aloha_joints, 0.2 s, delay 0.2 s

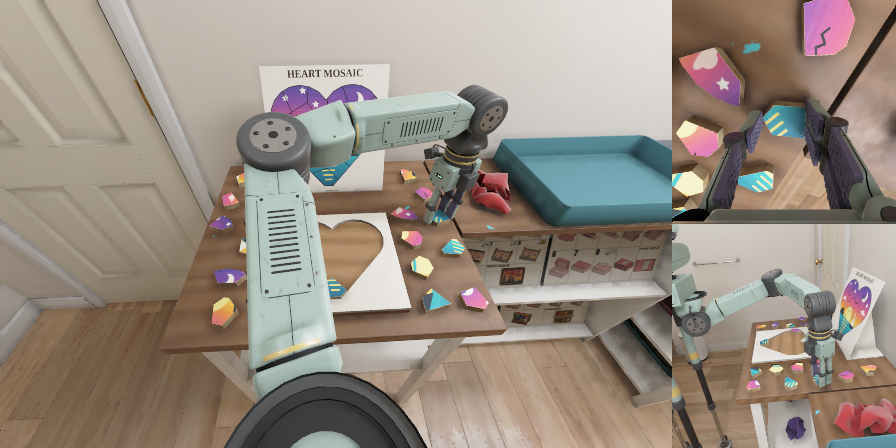R joints -14 108 90 91 72 90 -100, 677 -296 877, 0 1 -100, 39 -92 -1, 46. Torso joints 586. Base. Head -5 46. Camera 236 -7 1317, 69 -6 -72, -9 -100 0
[-0.238, 1.882, 1.570, 1.591, 1.257, 1.572, -1.751, 0.38, 0.586, 0.000, 0.000, 0.000, -0.091, 0.800]

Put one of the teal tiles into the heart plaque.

[-0.239, 1.900, 1.553, 1.582, 1.239, 1.591, -1.746, 0.35, 0.586, 0.000, 0.000, 0.000, -0.093, 0.800]
